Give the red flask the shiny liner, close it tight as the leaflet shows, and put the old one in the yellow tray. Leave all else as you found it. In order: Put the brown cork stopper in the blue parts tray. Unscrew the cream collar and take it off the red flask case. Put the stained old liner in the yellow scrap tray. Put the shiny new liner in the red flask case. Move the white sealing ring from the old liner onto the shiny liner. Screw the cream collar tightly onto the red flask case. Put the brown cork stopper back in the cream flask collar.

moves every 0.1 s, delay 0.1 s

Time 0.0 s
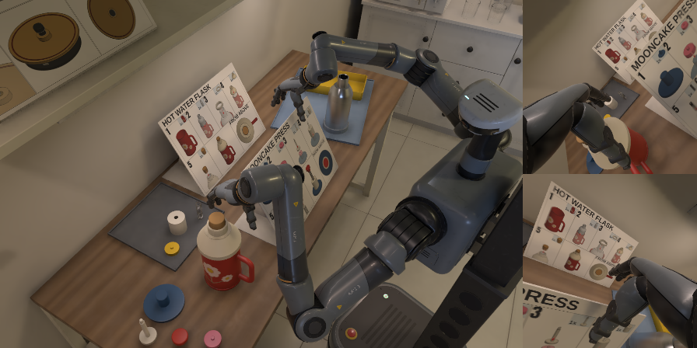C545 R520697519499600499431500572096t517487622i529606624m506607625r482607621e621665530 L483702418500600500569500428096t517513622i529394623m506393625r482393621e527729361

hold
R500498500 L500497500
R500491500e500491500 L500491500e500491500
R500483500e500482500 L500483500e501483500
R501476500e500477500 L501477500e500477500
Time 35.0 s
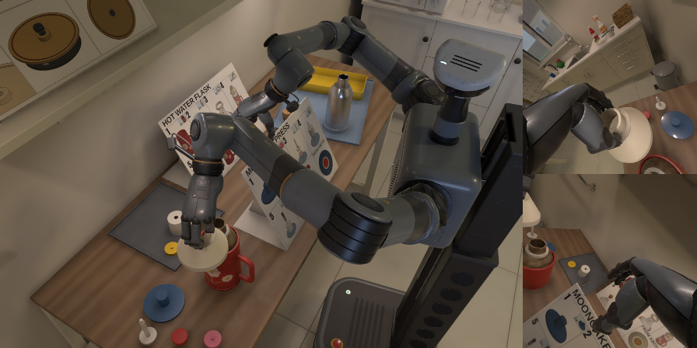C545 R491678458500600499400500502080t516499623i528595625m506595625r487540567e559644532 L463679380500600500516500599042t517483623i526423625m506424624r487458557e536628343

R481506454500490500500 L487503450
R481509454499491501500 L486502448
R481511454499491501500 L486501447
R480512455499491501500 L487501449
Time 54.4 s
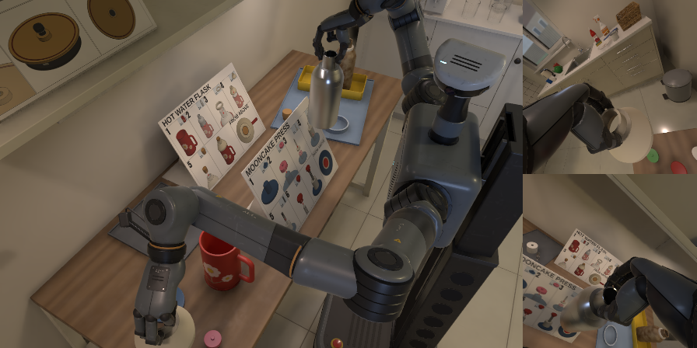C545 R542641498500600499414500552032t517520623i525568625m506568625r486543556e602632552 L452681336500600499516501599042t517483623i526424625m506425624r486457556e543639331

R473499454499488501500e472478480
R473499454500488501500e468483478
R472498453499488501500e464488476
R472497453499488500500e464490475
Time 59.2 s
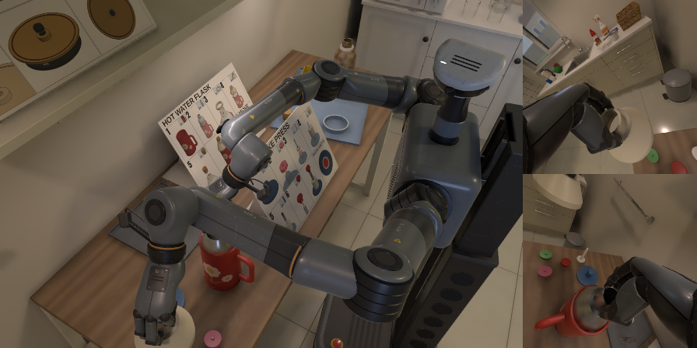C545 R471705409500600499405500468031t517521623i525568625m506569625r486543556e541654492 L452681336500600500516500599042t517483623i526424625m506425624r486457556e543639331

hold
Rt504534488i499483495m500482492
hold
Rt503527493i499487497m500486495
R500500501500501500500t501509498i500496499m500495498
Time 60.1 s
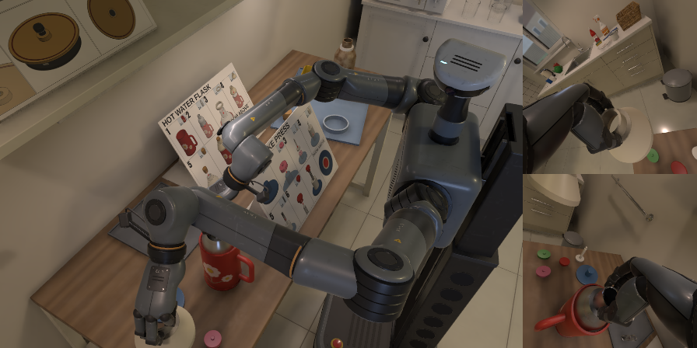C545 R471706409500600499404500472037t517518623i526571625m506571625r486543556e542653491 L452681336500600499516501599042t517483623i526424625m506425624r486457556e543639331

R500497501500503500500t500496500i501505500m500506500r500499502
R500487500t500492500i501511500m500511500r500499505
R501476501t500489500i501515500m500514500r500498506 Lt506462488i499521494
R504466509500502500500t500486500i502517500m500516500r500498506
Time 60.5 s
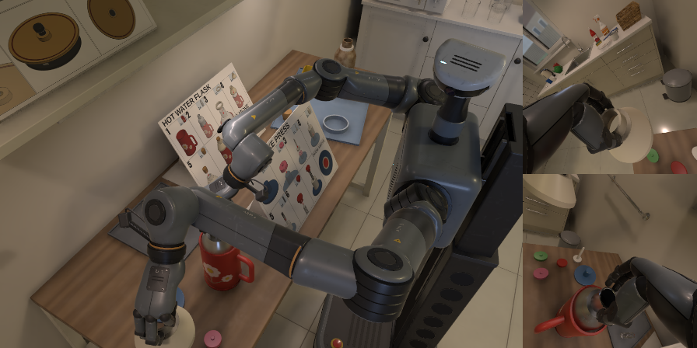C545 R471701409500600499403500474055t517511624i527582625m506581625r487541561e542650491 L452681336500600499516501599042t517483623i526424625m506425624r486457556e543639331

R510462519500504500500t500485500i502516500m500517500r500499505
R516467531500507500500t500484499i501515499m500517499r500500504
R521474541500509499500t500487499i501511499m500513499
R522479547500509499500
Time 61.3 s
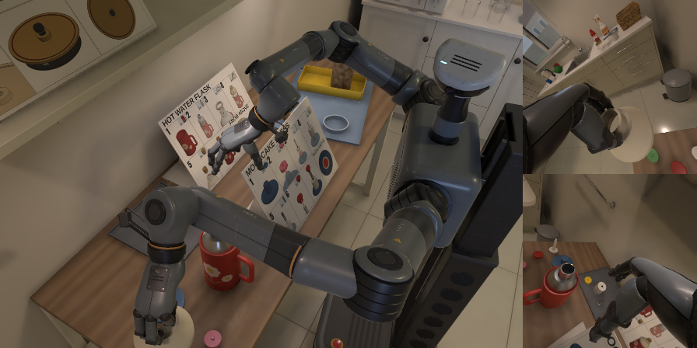C545 R486680442499600499400499498096t517488622i529603624m506605624r487540566e555637521 L452681336500600500516500599042t518483623i526424624m506425624r486457556e543639331

R525496548500511499500
R525499548500511499500
R525500550501511499500
R525499549501510499500 Lt503461488i499522494
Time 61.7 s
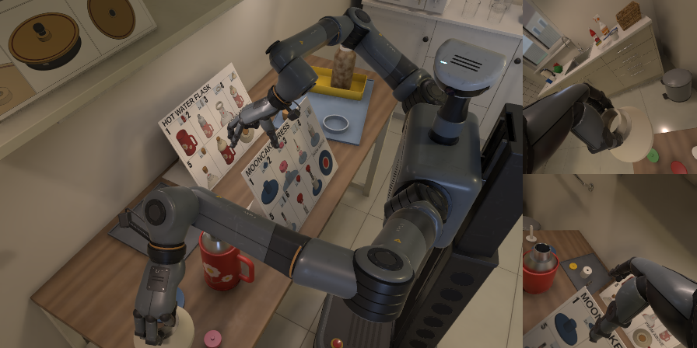C545 R496679463499600499401499515096t517488622i529603625m506605624r487540566e567635536 L452681336500600500516500599042t518483623i526424624m506425624r486457556e543639331

R525498549500511499500
R526499549500511499500e540500527
R526500549500511499500e542501524
R524500549501510499500e543503521
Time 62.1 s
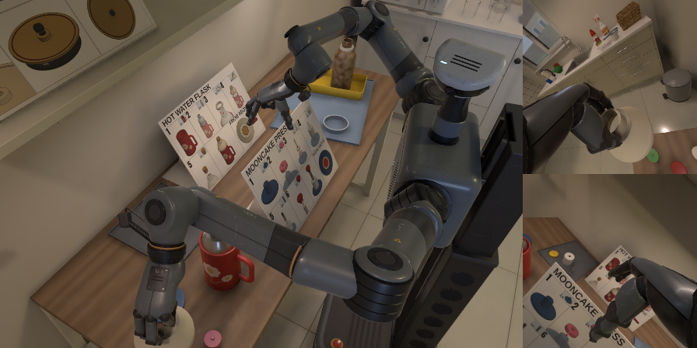C545 R507678484499600498405499530096t517488622i529603625m506605624r487540566e585636548 L452681336500600500516500599042t516483623i526424624m506425624r486457556e543639331

R523501549501511499500
R524500550500511499500
R525499551500511499500
R525499551500511499500
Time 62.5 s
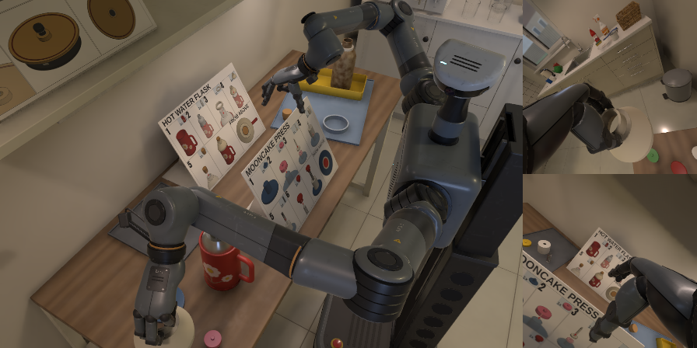C545 R517678505499600498411500545096t517488622i529603625m506605624r487540566e605639556 L452681336500600500516500599042t516483623i526424624m506425624r486457556e543639331

R525499549500510499500
R524499548501510500500
R524499548501511500500
R524500548500511499500
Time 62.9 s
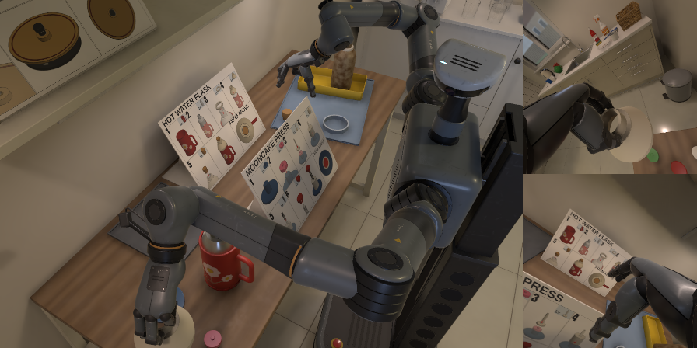C545 R528678527499600499419500559096t517488622i529603625m506605624r487540566e625643557 L452681336500600500516500599042t516483623i526424624m506425624r486457556e543639331

R524501548500511499500
R523502548501511500500
R523503548501511500500
R524503548500510499500
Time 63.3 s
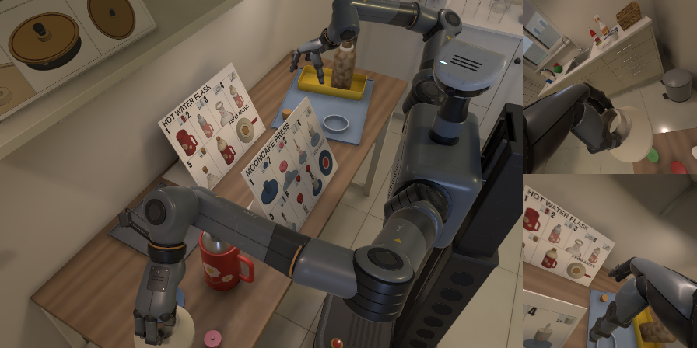C545 R538679547499600499430500571096t517488622i529603625m506605624r487540566e641646553 L452681336500600500516500599042t516483623i526424624m506425624r486457556e543639331

R525504548500510499500e526508490
R525505548500511500500
R524506548500511500500
R523508547501511500500
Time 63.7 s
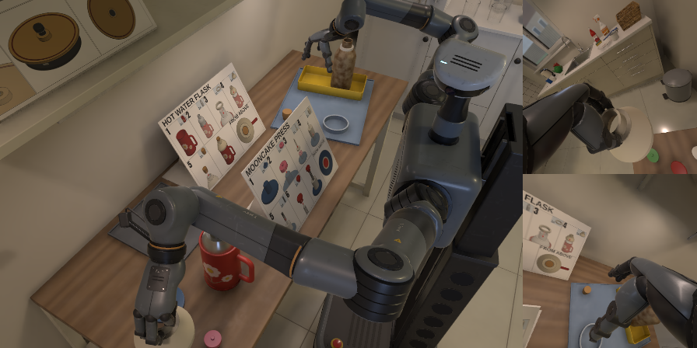C545 R548681568499600498442501581096t517488622i529603625m506605624r487540566e651648548 L452681336500600500516500599042t516483623i526424624m506425624r486457556e543639331

R523509548501511500500 Lt506461488i499521495
R523508549500510500500e508503495
R523508550500510500500e505503497
R523508548501510500500e503502498
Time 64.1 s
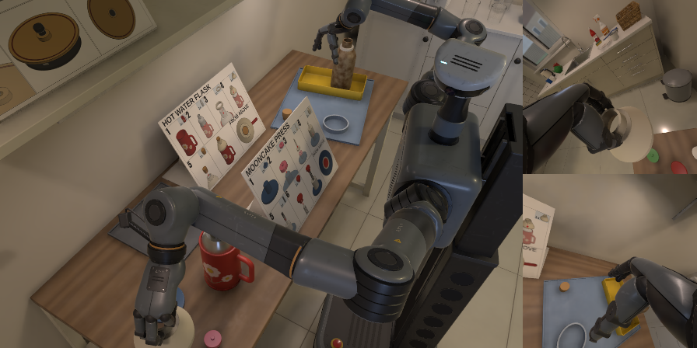C545 R558684590499600499455501589096t517488622i529603625m506605624r487540566e655649546 L452681336500600500516500599042t517483623i526424624m506425624r486457556e543639331

R525508548501511500500
R525507547501511500500
R524507547501511500500
R524507548500511500500
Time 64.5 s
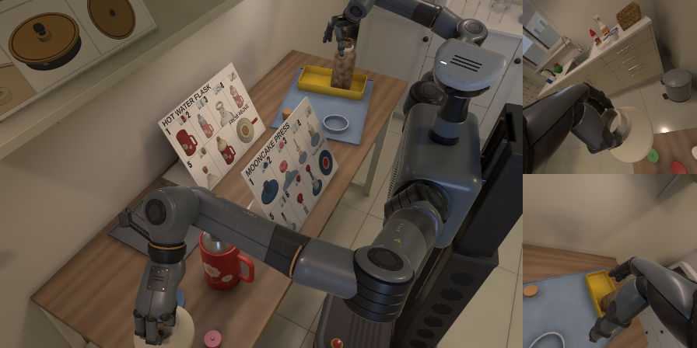C545 R568688610499600499470500595096t517488622i529603625m506605624r487540566e654649546 L452681336500600500516500599042t517483623i526424624m506425624r486457556e543639331

R524508549500511500500
R524507550501510500500e489502509
R524506550501510500500
R522506548501510500500
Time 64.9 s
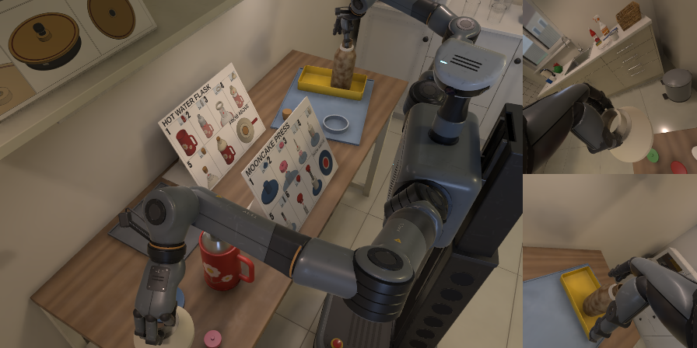C545 R580691635499600499487501599096t517488622i529603625m506605624r487540566e649649549 L452681336500600499516501599042t517483623i526424624m506425624r486457556e543639331

R521507546501510500500
R517506538501509500500
R514505529501507500500
R508503516
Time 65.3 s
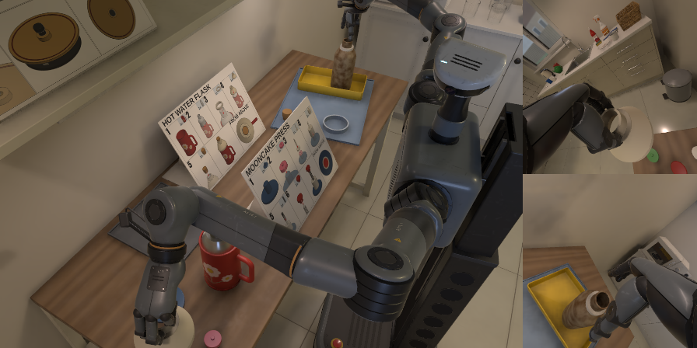C545 R587694649499600499498501600096t517488622i529603625m506605624r487540566e641648554 L452681336500600499516501599042t517483623i526424624m506425624r486457556e543639331

R502500505501501500500
hold
hold
hold
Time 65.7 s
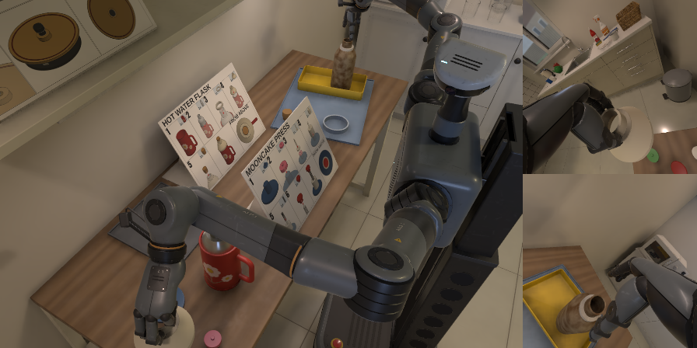C545 R587694650499600500499500600096t517488622i529603625m506605624r487540566e640648554 L452681336500600500516500599042t517483623i526424624m506425624r486457556e543639331

hold
R500501500
hold
hold
hold
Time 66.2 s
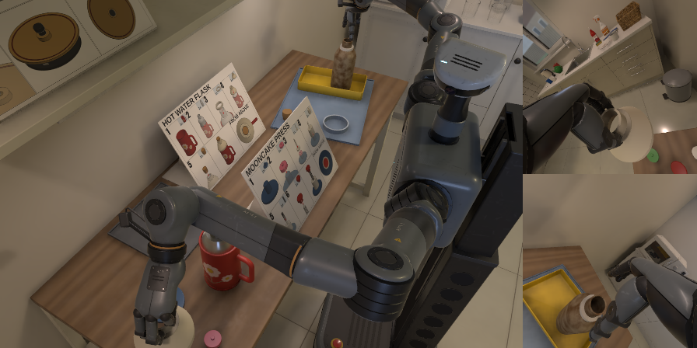C545 R587694650499600500499500600096t517488622i529603625m506605624r487540566e640648554 L452681336500600499516501599042t517483623i526424624m506425624r486457556e543639331

R501513499t500510501i500496500m500494500
R501526498t500516501i499490500m500488500
R501531498t500515501i499490500m500487500
R500530498t500512500m500488500 Lt504461488
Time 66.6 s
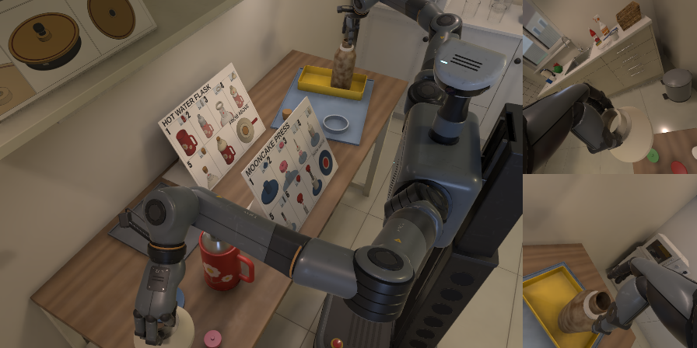C545 R587704649499600500499500600072t517504624i528592625m506592624r487540566e641649554 L452681336500600499516501599042t517483623i526424624m506425624r486457556e543639331

R500522498t500513500i499493499m500488500
R501513499t500514500i499490499m500488500
R501506499500499500500t500506500i499490500m500488500
R500502500500498500500t500498500i499488500m500495500
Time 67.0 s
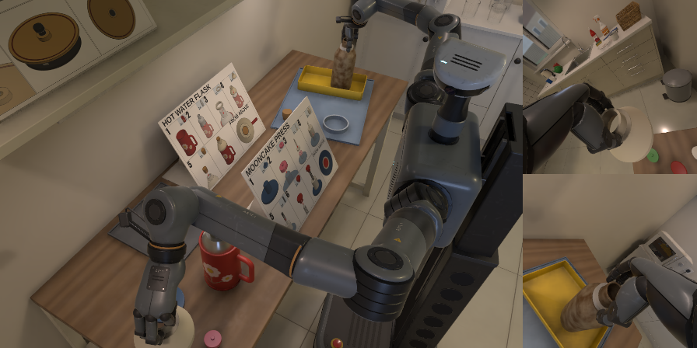C545 R587709649499600500499500600050t517515624i527583625m506580624r487540566e641649554 L452681336500600500516501599042t517483623i526424624m506425624r486457556e543639331

Rt500505499i500498500
Rt502524496i500494499m500494498r500500498
Rt503538490i499489498m500486496r500500497
Rt504538489i499484498m500483495
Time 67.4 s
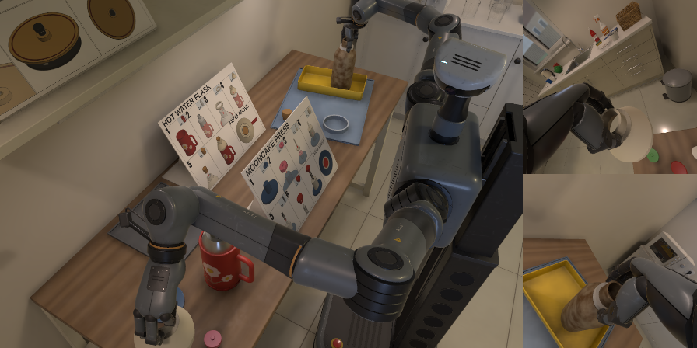C545 R587709649499600500497500600047t517517623i527582625m506580624r487540565e641649554 L452681336500600499516501599042t517483623i526424624m506425624r486457556e543639331

Rt504538488i498479497m500479494r500500497
Rr500500497
Rt504537489
R500499500t504535490i499482497m500481495r500500497
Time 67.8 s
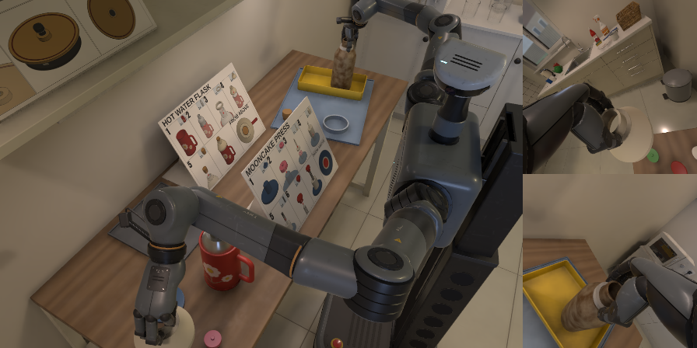C545 R587709649499600500498500600046t516517623i527581625m506579624r487540561e641649554 L452681336500600499516501599042t517483623i526424624m506425624r486457556e543639331

R500498500t504532491i499484497m500483495
R500493500t504529493i499486498m500485496r500501497
R500485501t504527494i499487499m500486497
R500472501t504525495i499488499r500501498
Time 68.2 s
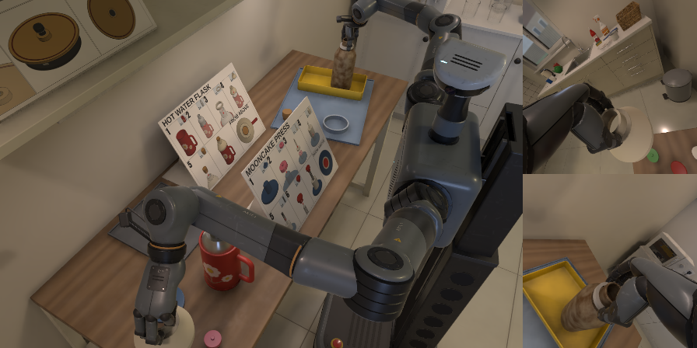C545 R587706649499600500498500600047t516517624i527581625m506579624r487541558e641649554 L452681336500600499516501599042t517483623i526424624m506425624r486457556e543639331

R498462497t504524495m500487497r500501499
R492464484500498500500t503524495r500501499e509501496
R484472469500495500500t503526494r500501499
R479481460500492500500t503530493i499485498m500485496
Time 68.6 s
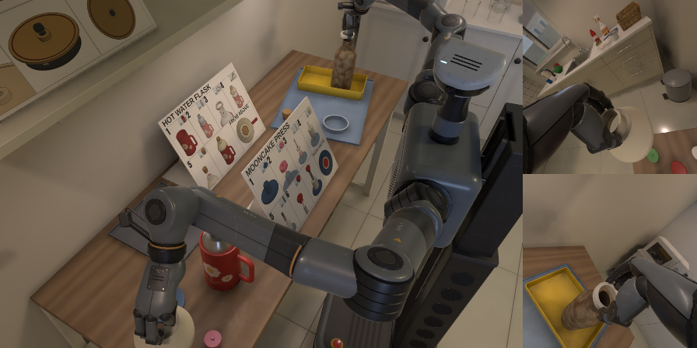C545 R584692643499600500494500600047t517516624i527581625m506579625r486542557e645649552 L452681336500600499516501599042t517483623i526424624m506425624r486457556e543639331

R478488455500490500500t503532492i499484498m500484496
R476493451499489500500t503533491i499484497m500483495
R475494449499488500500t503532491
R476495449499488500500e513503492
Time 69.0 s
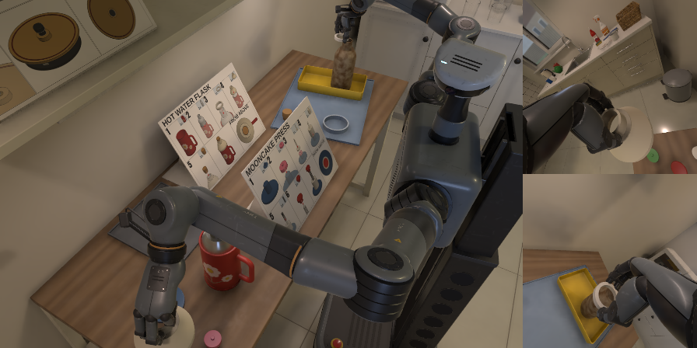C545 R574688622499600500479499598047t517517623i527581625m506579624r486543556e652648547 L452681336500600499516501599042t517483623i526424624m506425624r486457556e543639331

R476495450499489500500m500484496e510504494
R476495450499489500500e506502496
R476494450499488500500t503531492i499485498e504501497
R476494450499488499500e501501500
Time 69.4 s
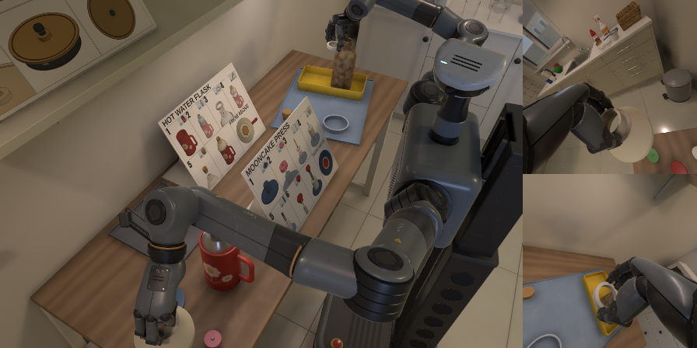C545 R564685601499600500463499593047t517517623i527581624m506579625r486543556e656650545 L452681336500600499516501599042t517483623i526424624m506425624r486457556e543639331

R475494450499489500500t503529493m500485496
R475494451499489500500t503528493i499486498
R476494451499489500500m500486496
R477495451499489500500t503527493
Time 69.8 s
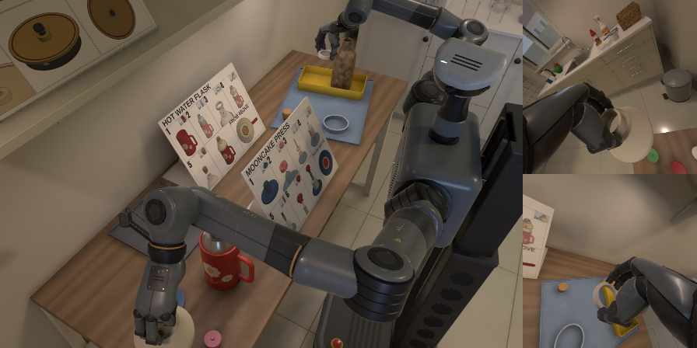C545 R554682580499600500448499585047t516517623i527581624m506579624r486543556e654649546 L452681336500600499516501599042t517483623i526424624m506425624r486457556e543639331

R477495452499489500500t503527494
R476495453499489500500e483500511
R475495453499489500500
R475495453500489500500
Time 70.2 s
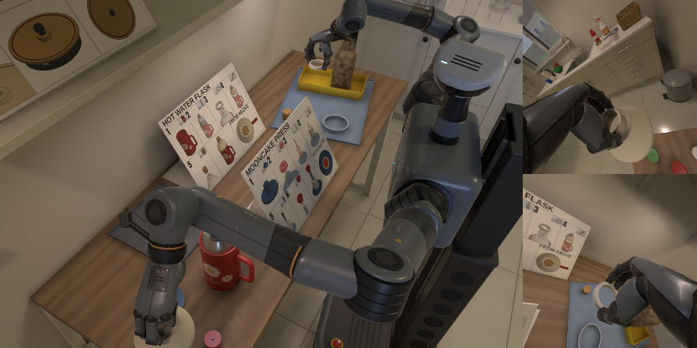C545 R542680556499600499433500574047t516516624i527581624m506578624r486543556e647648550 L452681336500600499516501599042t517483623i526424624m506425624r486457556e543639331

R476496453500489500500
R477497452500489500500t503529493
R477498451499489500500
R477499451499488500500
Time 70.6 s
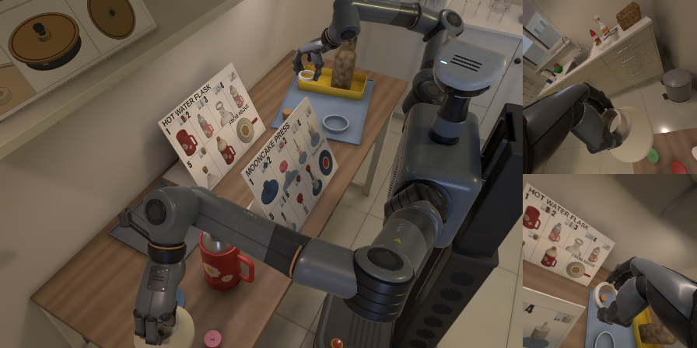C545 R534679538500600499423500564047t516516624i527581624m506578624r486543556e635645555 L452681336500600499516501599042t517483623i526424624m506425624r486457556e543639331

R476500451499488500500t504530492i499485498m500485496
R475500451500489501500
R475499451500489501500e455491502
R476498451500489500500e454489498
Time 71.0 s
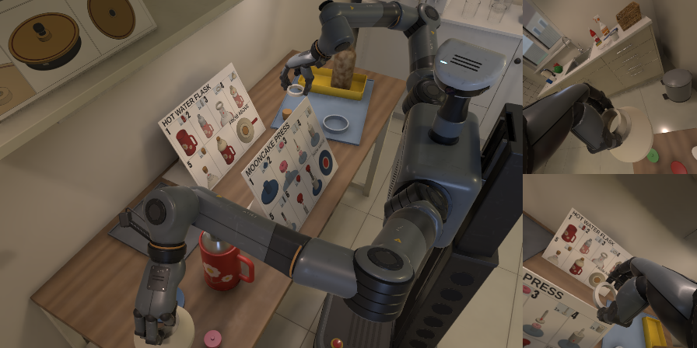C545 R523679516499600499413500550047t517517623i527581624m506578624r486543556e616641557 L452681336500600499516501599042t517483623i526424624m506425624r486457556e543639331

R476499451499489500500e454489494
R476500451499489500500
R476501452500489500500
R477501452500489501500
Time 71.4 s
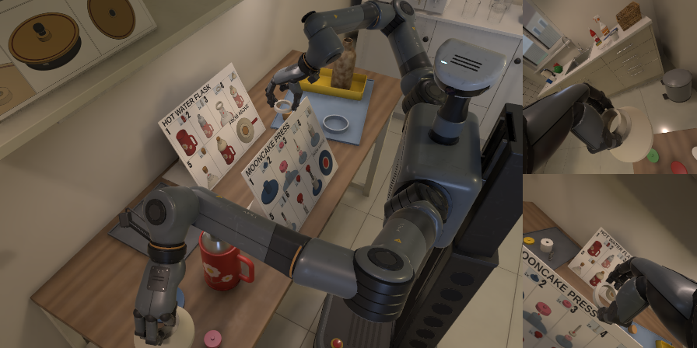C545 R513678495501600499406501535046t517517623i527581624m506578624r486543556e595637553 L452681336500600499516501599042t517483623i526424624m506425624r486457556e543639331

R478501451499489501500
R477500451499489501500
R476499451500489501500e461494475
R475499452500489501500
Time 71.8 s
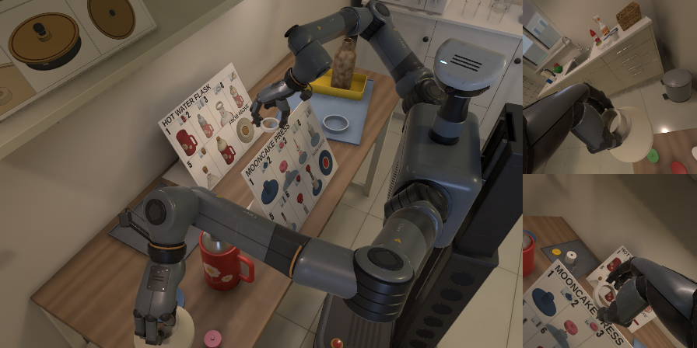C545 R501679471500600499401500517046t517517623i527581624m506578624r486543556e576635543 L452681336500600499516501599042t517483623i526424624m506425624r486457556e543639331

R475499453499489501500
R476501454499489500500
R476501454500489501500
R476502453500489501500
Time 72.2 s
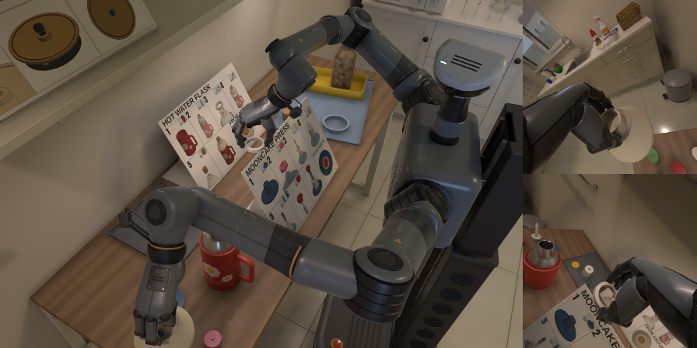C545 R492679453501600499400501503046t517517623i527581624m506578624r486543556e561636530 L452681336500600499516501599042t517483623i526424624m506425624r486457556e543639331

R477504452500489501500
R477507453499489501500
R476510454499489501500
R476514455499489501500
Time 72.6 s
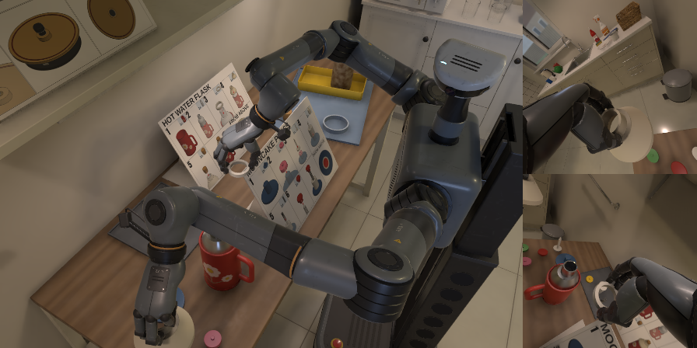C545 R482682432501600499401501486046t517517623i527581624m506578624r486543556e550639513 L452681336500600499516501599042t517483623i526424624m506425624r486457556e543639331

R476518455499489501500
R477521456500490501500t502529493
R479523460500491501500
R486526472499493501500
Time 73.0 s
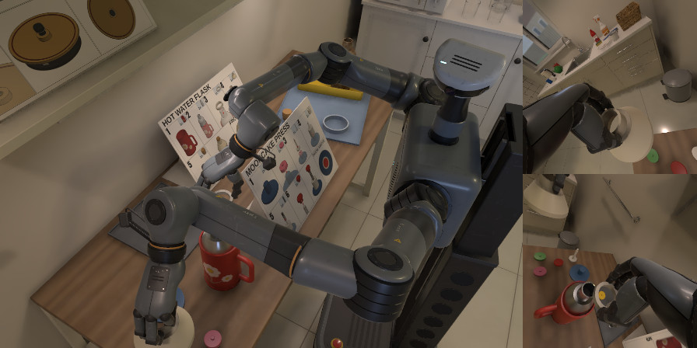C545 R473690413501600500404501471047t516517623i527581624m506578624r486543556e543646495 L452681336500600499516501599042t517483623i526424624m506425624r486457556e543639331

R492527485499496501500
R497517496t503528493i499486498m500486496
hold
R500500502
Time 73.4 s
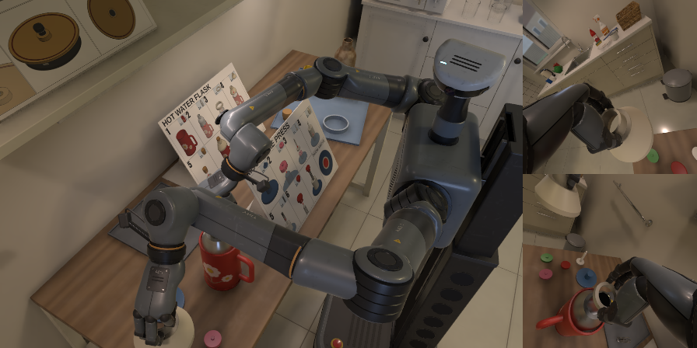C545 R471698409501600499405501468047t516517623i527581624m506578624r486543556e542650492 L452681336500600499516501599042t517483623i526424624m506425624r486457556e543639331

hold
hold
hold
hold
R500499501
